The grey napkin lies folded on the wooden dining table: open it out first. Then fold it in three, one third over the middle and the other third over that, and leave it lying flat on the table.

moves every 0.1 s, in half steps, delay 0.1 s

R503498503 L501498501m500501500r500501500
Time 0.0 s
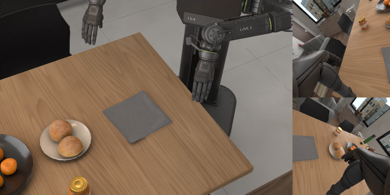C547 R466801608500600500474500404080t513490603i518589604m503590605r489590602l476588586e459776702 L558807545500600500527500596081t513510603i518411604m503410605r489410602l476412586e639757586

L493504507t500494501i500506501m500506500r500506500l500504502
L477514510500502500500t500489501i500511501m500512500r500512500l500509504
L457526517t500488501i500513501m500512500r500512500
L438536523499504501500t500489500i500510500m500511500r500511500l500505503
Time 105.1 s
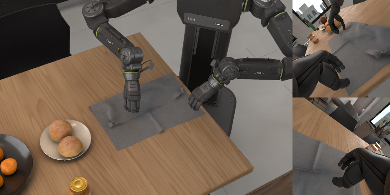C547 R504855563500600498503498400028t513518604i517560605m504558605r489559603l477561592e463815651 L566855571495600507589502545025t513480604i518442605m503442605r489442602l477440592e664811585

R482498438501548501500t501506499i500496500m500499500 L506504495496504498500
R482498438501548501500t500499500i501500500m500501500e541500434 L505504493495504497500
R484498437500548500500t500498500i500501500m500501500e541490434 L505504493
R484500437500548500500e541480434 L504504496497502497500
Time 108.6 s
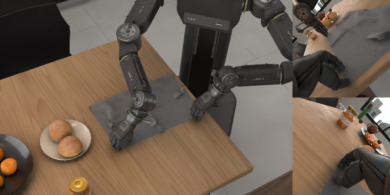C547 R494866525500600500420500440025t513520604i517558605m504559605r489559603l477561592e497810614 L569866567500600500589500545025t513480604i518442605m503442605r489442602l477440592e664815586

hold
Rt500502500i500498500m500498500r500496500l500497500 Lt500497500i500503500m500502500r500504500l500503500
Rt500504500i500496500m500496500r500494500l500495500 L499502501t500495500i500505500m500504500r500506500l500505500
Ri500496500m500496500r500494500 Li500505500m500504500r500506500l500505500
Rt500504500i500495500m500496500r500494500l500495500 Lt500496500i500506500m500504500r500506500l500505500
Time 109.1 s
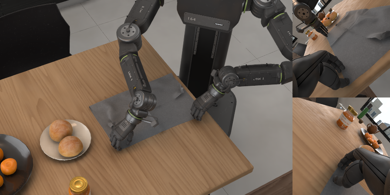C547 R494866525500600500420499440023t513521604i517557605m504557605r489556603l477558592e498810614 L569866567500600500589500545021t513477604i518443605m503443605r489445602l476442592e664815586

Rt500504500i500495500m500496500r500494500l500495500 Lt500496500i500506500m500504500r500506500l500505500
Rt500504500i500495500m500496500r500494500l500495500 L501502501t500496500i500507499m500504500r500506500l500505500
R499504501t500505500i500495500m500496500r500494499l500495500 Lt500496500i500508499m500504500r500506500l501505500
Rt500506500i500495500m500496500r500494499l500495500 Lt500496500i500508499m500504500r500506500l501505500
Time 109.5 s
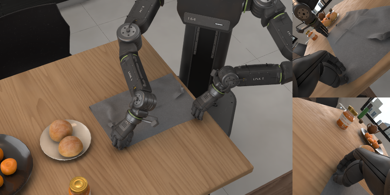C547 R495866525500600500420500440016t512523605i517551605m504552605r489548603l477552592e498810614 L569865567500600500589500545012t513472604i518448606m503449605r489452603l476449592e664815586

R499504501t500502500i500495500m500496500r500494500l500495500 Lt499496500i500502499m500505500r500506499l500505500
Ri500495500m500495500r500495500l500495500 Lt499496500m500505500r501506499l500505500
Ri500494499m500495500r500495500l500495500 Lt500495500m500505500l500505500
Ri500494499m500495500l500495500 Lt500495500m500505500r500502500l500505500
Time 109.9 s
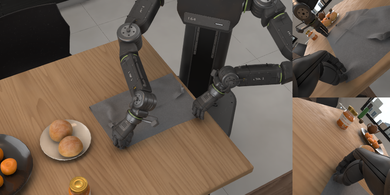C547 R495865525500600500420500440009t512523605i517544606m504546605r489540602l477545592e498810614 L569866567500600500589500545002t512467605i518450605m503455605r490461602l477456592e664815586

Ri500495499m500495500l500496500 Lt500495500m500505500
Rm500495500 Lt500494500m500506500
Rt501506499i500501500m500500499 Lm501502499r500498500l500499500
Rt501511498i500499499m500499499 Lt500491497i500504499m501503498r500499500l500499500
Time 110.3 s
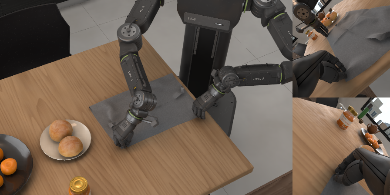C547 R495865525500600500420500440004t512523605i517539604m503540605r489538602l476540592e498810614 L569865567500600500589500545000t513464606i518451605m503459606r489462602l477460592e664815586

Rt501516496i500496498m500498498 Lt501486495i499508498m501505497r500501500l500501500
Rt501515496m500497499 Lr500501500
hold
hold
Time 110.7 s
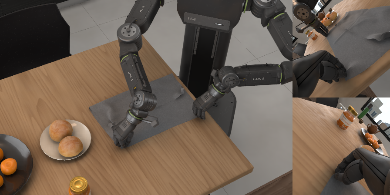C547 R495866525500600500420500440000t513528605i518538604m503541605r489538602l476540592e498810614 L569866567500600500589500545000t513462605i517452605m503458606r489462602l477460592e664815586

R497504503500502500500
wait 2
R498496504499500501500 L500494503499500499500e496490496
R497486505497500500500 L498486504497502497500
R495472510492500500500 L494472508495504494500
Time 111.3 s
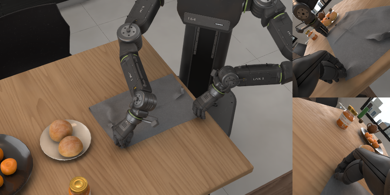C547 R495865525500600500420500441000t513528605i518538604m503541605r489538602l476540592e498810614 L569865567500600500589500545000t513462605i517452605m503458606r489462602l477460592e664815586

R495458515487498498500 L491458514491506492500
R492450524482498498500 L486452520487508488500
R487450528476498497500 L484450527482510486500
R484454533473498497500 L481454533480512483500
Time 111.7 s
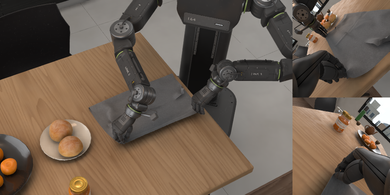C547 R494859527501600492420496440000t512530604i518539604m503540605r489538602l476540592e491809617 L567859568505600495591498542000t513462605i517452605m503458606r489462602l477460592e662811585

R481460536472498496500 L481458536478512482500
R482466537475498496500 L480466534480512483500e454470479
R482474534478498496500e448496547 L481474533484510485500e457470482
R489482526485500498500 L487484525e470476487
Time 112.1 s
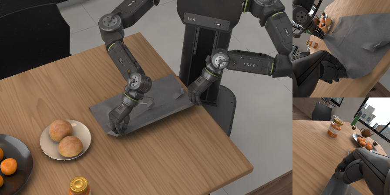C547 R491853532503597478421489440000t512530604i518539604m503540605r489538602l476540592e480808625 L564853573513598483593494536000t513462605i517452605m503459606r489462602l477460592e656808581

L495492515495504494500
hold
R500498503
hold
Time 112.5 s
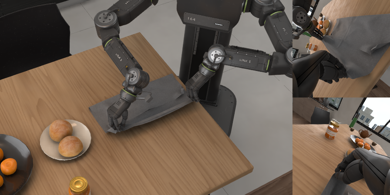C547 R490852534503596473420486441000t512530604i518539604m503540605r489538602l476540592e476808629 L563852575516596479594492534000t513462605i517452605m503459606r489462602l477460592e652804580

hold
R497494511496504496500 L495494510497492500500e482486495
R492490518492510494500 L489490518496484498500e471472488
R487486530488520489500 L483486529495474497500e448460484
R481484539485526486500 L477484537493466495500e426452483
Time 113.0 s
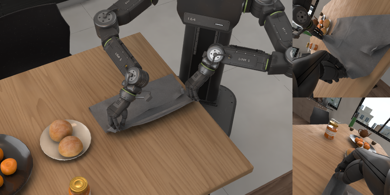C547 R489851535504596471419487443000t512530604i518539604m503540605r489538602l476540592e474808631 L563851576517596479592492537000t513462605i517452605m503459606r489462602l477460592e651803579

R477486547484534485500e473496532 L470486545493460495500e403426482
R474492552483538483500e473490532 L467490551493456495500e381392493
R476496554484540485500e476482530 L469494549492458497500e375374507
R476498551485540486500e479480524 L472496547492460497500e376380520
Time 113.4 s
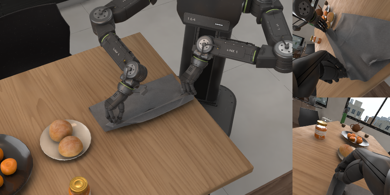C547 R486849541506592462410489458000t512530604i518539604m503540605r489538602l476540592e470808636 L558849583523595480583491555000t513462605i517452605m503459606r489462602l477460592e637792576

R480498544488534487500e485472516 L478498538493466498500e394402528
R485500535491528490500e490464509 L483498532494474500500e413430529
R492498524495520494500e494470502 L490498519497482500500e446456521
L497498511
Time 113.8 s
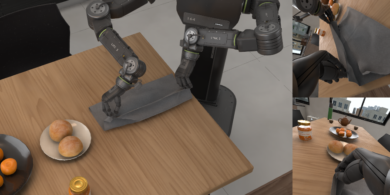C547 R482849548505588453402494479000t512530604i518539604m503540605r489538602l476540592e466802640 L554849590529594481569493572000t513462605i517452605m503459606r489462602l477460592e617773581

L500498506
L503498503500500500500
hold
hold
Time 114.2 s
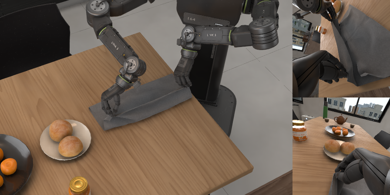C547 R482849549504588453402495482000t512530604i518539604m503540605r489538602l476540592e466801640 L553849590530594482567493574000t513462605i517452605m503459606r489462602l477460592e616772581

L501500501
hold
R503498500
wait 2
R496508514500502500500e495492507 L495508515499498499500e473500508
R487520530497504500500e488488516 L485520532499496499500e448494517
R476534548497506500500e480482529 L474534550497494497500e418494528
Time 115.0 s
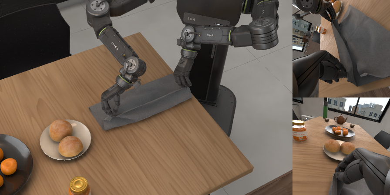C547 R482849550504588453402495482000t512530604i518539604m503540605r489538602l476540592e466801640 L553849591530594482567493574000t513462605i517452605m503459606r489462602l477460592e615772581

R468544560e476488540 L467546562499492499500e403502535
R464550567e470498548 L462552569e399514539
R464550567500502500500 L462554571499494501500e403518544
R467540565 L466544567e415518543
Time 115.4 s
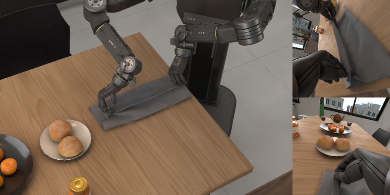C547 R477856558503587452401495485000t512530604i518539604m503540605r489538602l476540592e463799646 L548856599532593482564493576000t513462605i517452605m503459606r489462602l477460592e601772586

R471526555 L471532558e431512540
R482512537 L481518539500500500500
R492506521500500500500
hold
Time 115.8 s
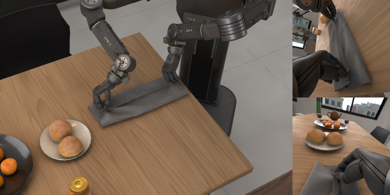C547 R472861567503587451401495485000t512530604i518539604m503540605r489538602l476540592e459800654 L543862609532593482563493577000t513462605i517452605m503459606r489462602l477460592e589774593

hold
hold
L503498503
hold
R500498503t501505498i499501500m500502500r500505501l499504501 L501500504t500494498i500503499m500500499r500496501l499496501
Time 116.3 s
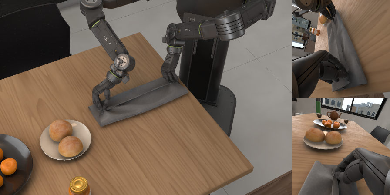C547 R472862568503587451401495485000t512530604i518539604m503540605r489538602l476540592e459800655 L542862610532593482563493577000t513462605i517452605m503459606r489462602l477460592e588774593

R501498504t501497500i500511502m500511501r499511501l499513501 L500500506t499507500i500496500m500490500r499487501l498488501
R500498506t500490500i500518501m500517501r499521502l500518500 L498500507t499515500i500490500m500485501r499481500l500481500
R500498506t500488501m500512500r500513500l501513499 L498500507t499518499i500490500m500483500r500487500
R498494507501496501500t500492501i500511500m500509500r501507499l500509499 L498496507501504501500m500490499r501493499l501492499
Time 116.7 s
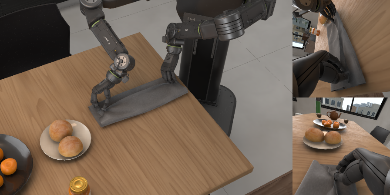C547 R471862568503587451401495485014t513525604i518552605m503553606r488553604l476554593e459800655 L542863610532593482563493577011t513471605i517446605m503448606r488447603l475446593e587775594

R497488508504492502500i500505500r501504498l501505499 L498490510503508503500m500496499r501496500l501495499
R497476508510484502500 L499478511507516507500t500502500m500499500e527498482
R497466508517478504500l501501500 L501466510509522510500e547504466
R498456504521472503500r500501500 L505456509512528513500r500499500e566510454
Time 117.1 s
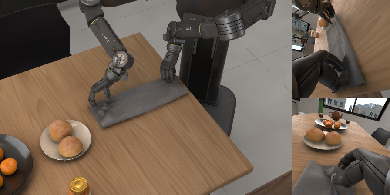C547 R470860569505589454402495480026t513520605i518559605m503559605r489559602l477561591e458799657 L541861612529594483568493573027t512480604i517441605m503441605r489442602l477439592e588774593

R499454501524468503500 L505452506513532518500e578510452
R500458500522470504500 L507456502512530519500e573502462
R500466500520474504500 L506466500509524516500e558490475
R500476500514484504500 L504478502506516510500e536484489
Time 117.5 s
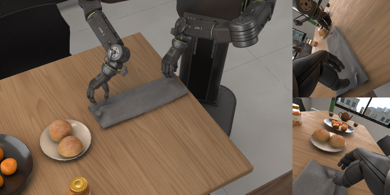C547 R470854570509594467407496464026t513520605i518559605m503559605r489559602l477561592e457795660 L542854612518597485579495561027t513480604i517441605m503441605r489441602l477439591e599775586

hold
L501494501
hold
hold
